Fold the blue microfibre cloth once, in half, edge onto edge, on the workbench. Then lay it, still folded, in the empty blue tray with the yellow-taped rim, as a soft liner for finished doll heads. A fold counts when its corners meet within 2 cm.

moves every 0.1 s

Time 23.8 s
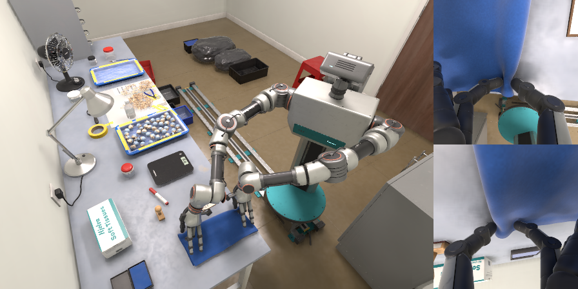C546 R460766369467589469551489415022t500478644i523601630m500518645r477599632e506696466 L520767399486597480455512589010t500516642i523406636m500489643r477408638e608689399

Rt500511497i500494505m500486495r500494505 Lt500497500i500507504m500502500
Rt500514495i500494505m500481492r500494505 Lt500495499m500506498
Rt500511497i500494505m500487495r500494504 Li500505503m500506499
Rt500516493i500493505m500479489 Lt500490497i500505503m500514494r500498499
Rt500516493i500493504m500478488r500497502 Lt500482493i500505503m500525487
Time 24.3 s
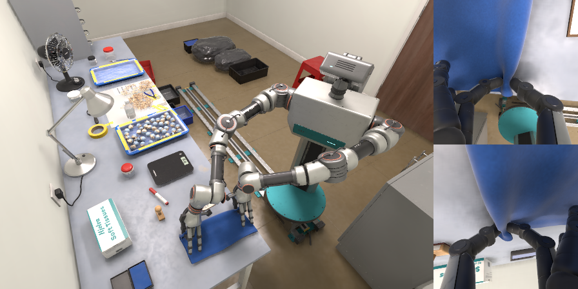C546 R460767369467589469551489415002t500487642i523593637m500507642r477591639e506696466 L520767399486597480455512589008t500515643i523414642m500489644r477411640e608689399

Rt500518492i500494504m500475486r500495503 Lt500480491m500529484r500499499
Rt500519492i500494504m500475486r500494504 Lt500480491i500503501m500528484
Rt500519491i500493504r500495503 Li500503501r500502501
Rt500519491i500496502m500474485r500496502 Lt500480490i500503501r500504502
Rr500498501 Li500503501r500505503
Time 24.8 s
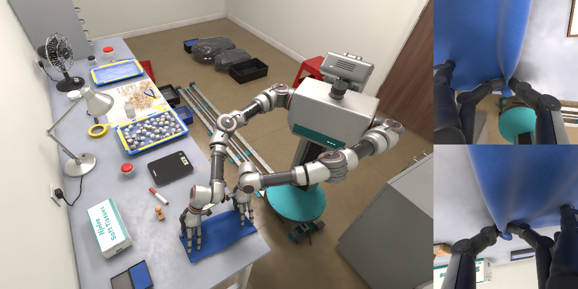C546 R460767369467589469551489415001t500488643i523584642m500507643r477584642e506696466 L520767398486597480455512589003t500513643i523420644m500493642r477412640e608689399

Ri500497501r500498501 Lr500505503
Ri500496502m500473484r500498501 Lr500505502
R499500499t500519490i500495502 L500500499499500502500r500503501
R500495499501500500500i500495502 L501495498498501505500r500502501
R501489498502500501500i500495502r500498501 L502489498498502507500t500482492m500523488r500504502
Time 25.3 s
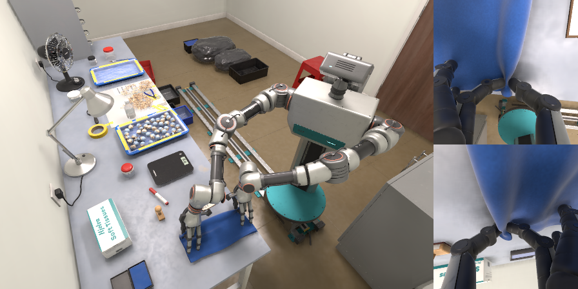C546 R460766369467589469551489415001t500488643i523581643m500507643r477582644e506696466 L520766398483596479455512589002t500513643i523422645m500493642r477418643e609687397

R502483498t500517492i500496502m500476487 L503483499498502508500t500488495i500502501m500515494r500505502
R502478498501500501500t500512496i500496502m500484493r500497501 L504479499498502507500t500493498m500508498r500504502
R502476498t500507498m500491497 L503476498499502506500t500492497m500509497r500503501
R503473497502501501500m500490496 L503473498500502505500i500500501r500501500
R504469497t500509497i500500499r500498501 L504469498500501504500t500490496i500499500m500510496
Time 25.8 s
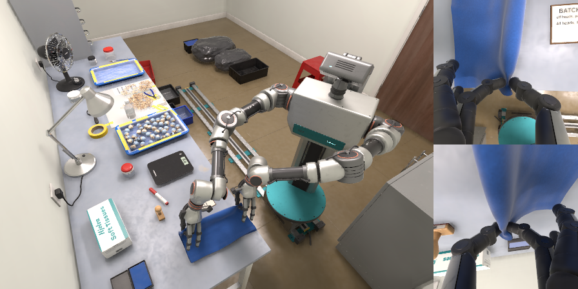C546 R461754368466589471551492414002t500487644i523576646m500508644r477579645e507690465 L522754397470593477458508590003t500514644i523423646m500493643r477424646e616676390

R506462497502501501500i500501500m500489495e505478496 L506463499501501504500r500499500e514473492
R508456498502501501500r500499500e505475495 L507456500501501503500
R510452498503501501500t500510496i500501500m500486494e508475495 L509453500501501503500r500499500
R510453499502502501500t500509496m500488495e508474496 L510454501502501503500
R510457499501501501500t500512495m500484493 L510457502502501502500
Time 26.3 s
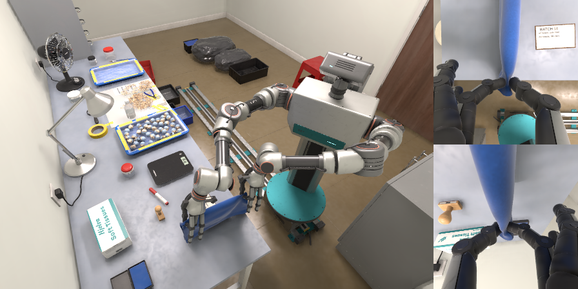C546 R465731366463590475549496413002t500488644i523577646m500508644r477577645e510677464 L526731397463591479459504591003t500514644i523423646m500493643r477422646e625661385

R511461500t500511496m500486494 L509461502501501502500t500487495m500513495
R510464502501500500500t500509496m500488495 L510465503500501503500t500490496m500510496
R510466503t500510496 L510466503500502503500
R512468503501499500500m500487495 L512467503501502502500t500489496
R513468503 L513469504500502502500
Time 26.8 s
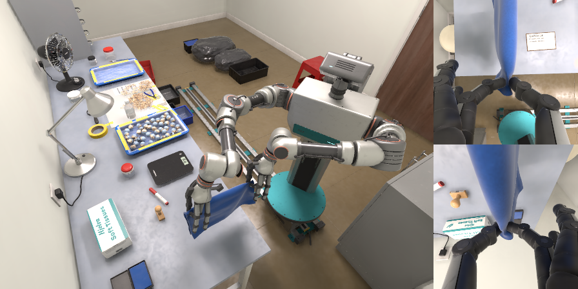C546 R471711367463590476550497413002t500488644i523577645m500508645r477577645e512667465 L532711399458589481461501592003t500514644i523423646m500493643r477422646e634651383

R513470504501499500500e505481503 L513470505500502503500
R514471505501498500500m500487494e505479503 L514471505500502503500m500511496
R515472505502498500500 L515473506500503502500
R515474506502498500500 L515474507499503502500t500489495
R516477507501497499500 L516477507499503502500
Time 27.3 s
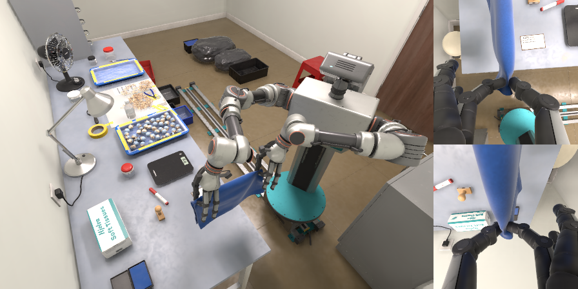C546 R479695370464590477553499415002t500488644i523577645m500508645r477577645e514657467 L539695402453586483465500594003t500513645i523423646m500493644r477422646e644642381

R516478508501497499500t500512495m500485493 L517478507499503502500
R512483506 L513484506499502502500
R506492503t500510496m500487494 L506493503500501501500
R501500500501500500500
L499501499
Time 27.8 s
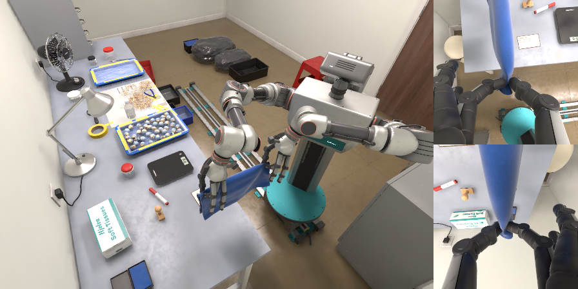C546 R484688372465591477555500416002t500488644i523577645m500508645r477577645e514654469 L545689404450585483468500595003t500513645i523423646m500493644r477422646e650639380

hold
hold
R501499500
R501499500 L500500500
L500500500
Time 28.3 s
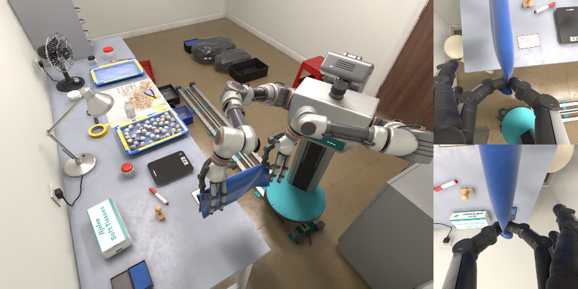C546 R484688372465591477555500416002t500488644i523577645m500508645r477577645e514654469 L545689404450585483468500595003t500513645i523423646m500493644r477422646e650639380

hold
hold
hold
hold
B500499500
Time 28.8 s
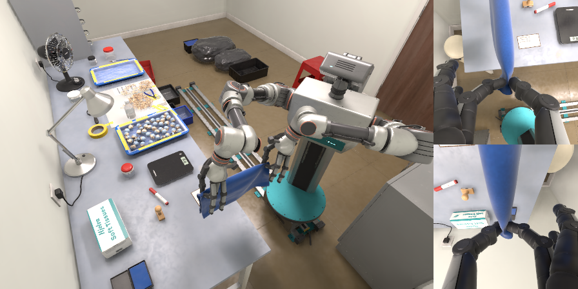C546 R484688372465591477555500416002t500488644i523577645m500508645r477577645e514653469 L545689404450585483468500595003t500513645i523423646m500493644r477422646e650639380

B498496500
B495491500
B493485500
B490479500
B487474500
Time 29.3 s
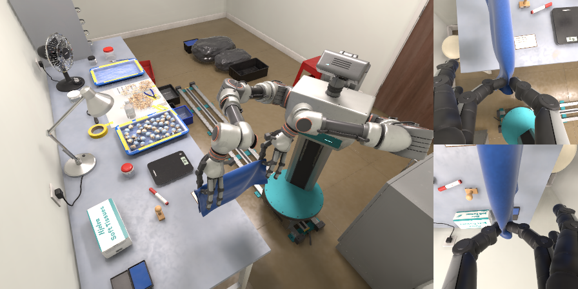C546 R481688378465591477555500416002t500488644i523577645m500508645r477577645e511653475 L542689410450585483468500595003t500513645i523423646m500493644r477422646e647639386

B484469500
B482465500
B480460500
B478456500
B476451500
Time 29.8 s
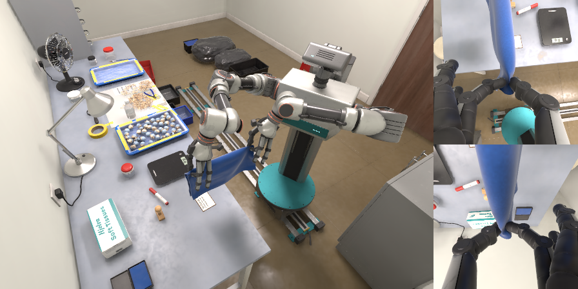C546 R471688398465591477555500416002t500488644i523577645m500508645r477577645e500653495 L531689430450585483468500595003t500513645i523423646m500493644r477422646e636639406

B474448500
B473445500
B472442500
B470440500
B469438500
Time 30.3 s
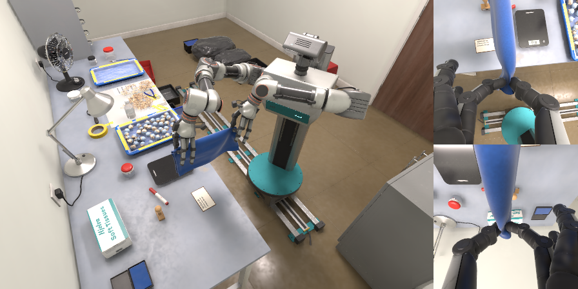C546 R454688428465591477555500416002t500488644i523577645m500508645r477577645e484653525 L514689460450585483468500595003t500513645i523423646m500493644r477422646e620639436

B468436500
B467435501
B467435501
B468435500
B468435500
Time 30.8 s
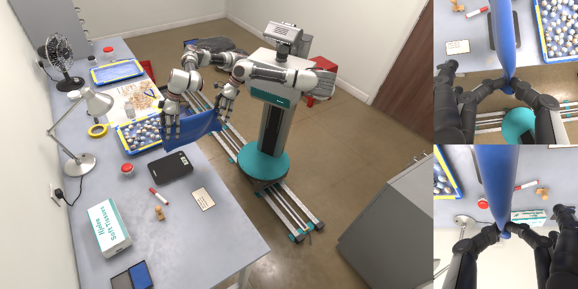C546 R436688463465591477555500417002t500488644i523577645m500508645r477577645e465653560 L496688495450585483468500595003t500513645i523423646m500493644r477422646e601639471

B468435500
B468437500
B469439500
B471441500
B472443500
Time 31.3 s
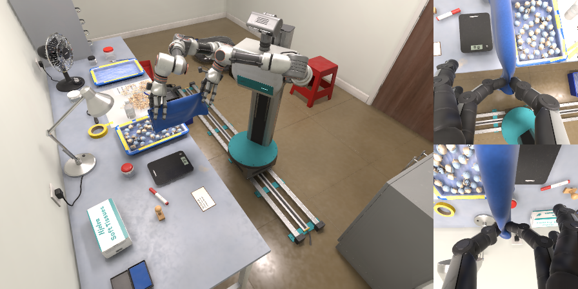C546 R417688496465591477555500417002t500488644i523577645m500508645r477577645e447653593 L478688528450585483468500595003t500513645i523423646m500493644r477422646e583639504

B473446500
B475450500
B477454500
B479458500
B481463500
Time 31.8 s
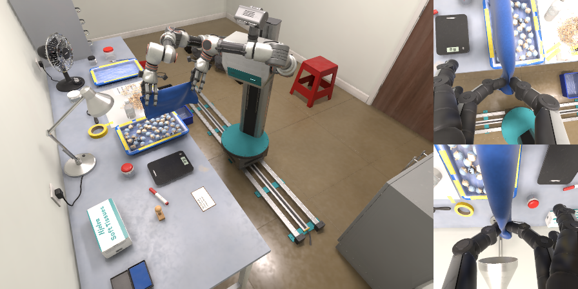C546 R403688523465591477555500417002t500488644i523577645m500508645r477577645e433653619 L463688555450585483468500595003t500513645i523423646m500493644r477422646e569639530

B483467500
B486472500
B489477500
B492482500
B494488500
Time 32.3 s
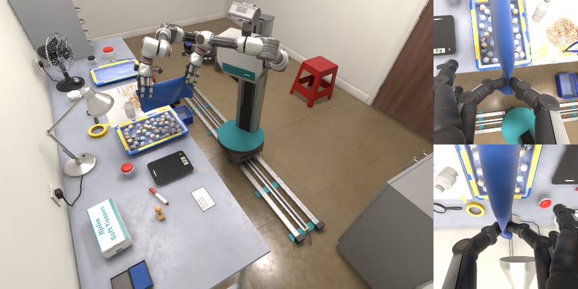C546 R395688537465591477555500417002t500488644i523577645m500508645r477577645e425653634 L456688569450585483468500595003t500513645i523423646m500493644r477422646e561639545

B496494500
B498497500
B498495500
B496491500
B492485500
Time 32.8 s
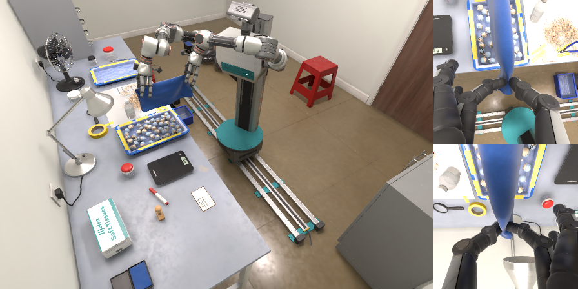C546 R394688539465591477555500417002t500488644i523577645m500508645r477577645e423653637 L454689571450585483468500595003t500513645i523423646m500493644r477422646e559639548

B489479500
B487473500
B485468500
B482464500
B479460500
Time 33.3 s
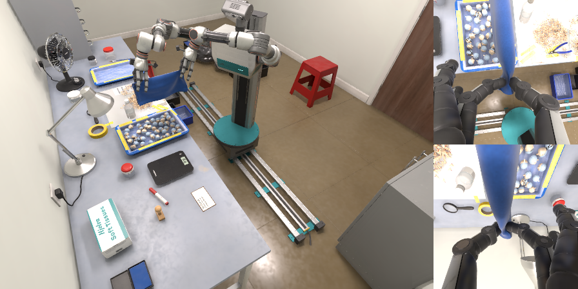C546 R385689554465591477555500417002t500488644i523577645m500508645r477577645e415653652 L446689586450585483468500595003t500513645i523423646m500493644r477422646e551639563

B478456500
B476452500
B474448500
B473444500
B471442500
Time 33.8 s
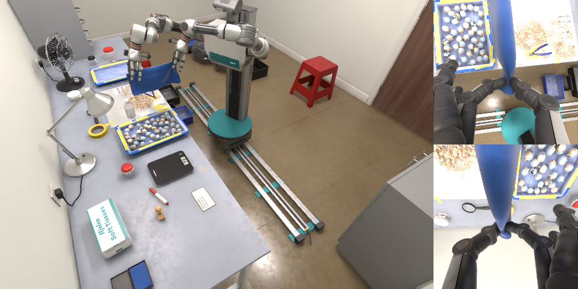C546 R371688581465591477555500417002t500488644i523577645m500508645r477577645e401653678 L431689613450585483468500595003t500513645i523423646m500493644r477422646e537639589

B469440500
B469438500
B469437500
B468436500
B467435500
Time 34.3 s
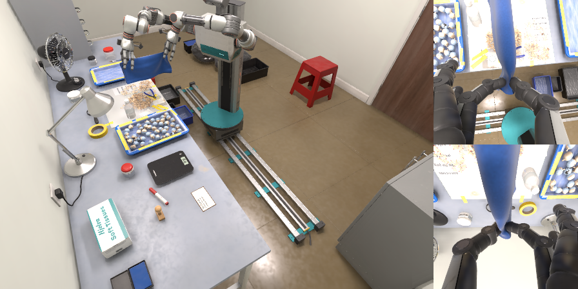C546 R353688615465591477555500417002t500488644i523577645m500508645r477577645e383653712 L413689647450585483468500595003t500513645i523423646m500493644r477422646e519639623

B467434500
B468434500
B468436500
B468437500
B469439500
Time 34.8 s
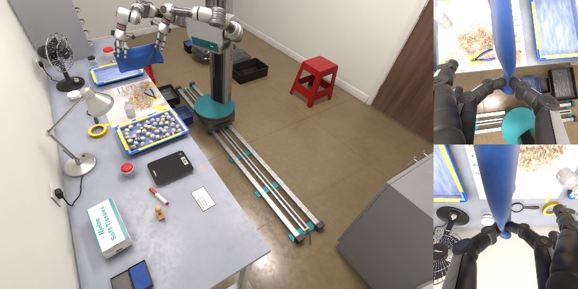C546 R334688650465591477555500417002t500488644i523577645m500508645r477577645e364653747 L394689682450585483468500595003t500513645i523423646m500493644r477422646e500639658

B470441500
B472443500
B474446500
B475450500
B476454500
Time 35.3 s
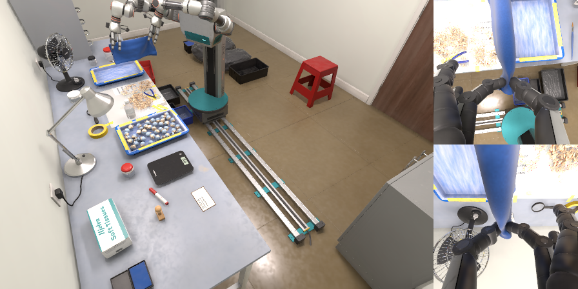C546 R318688680465591477555500417002t500488644i523577645m500508645r477577645e348653777 L378689712450585483468500595003t500513645i523423646m500493644r477422646e484639688

B479457500
B481461500
B483466500
B486471500
B488477500
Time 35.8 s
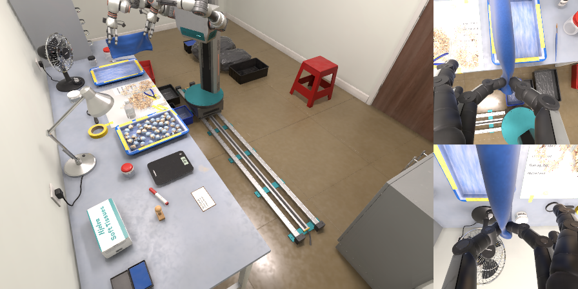C546 R307688700465591477555500417002t500488644i523577645m500508645r477577645e337653797 L367689732450585483468500595003t500513645i523423646m500493644r477422646e473639708

B491482500
B494487500
B496492500
hold
hold
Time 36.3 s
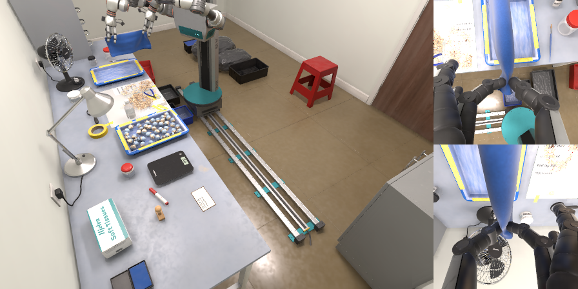C546 R304688706465591477555500417002t500488644i523577645m500508645r477577645e334653803 L364689738450585483468500595003t500513645i523423646m500493644r477422646e469639714

hold
hold
hold
hold
hold
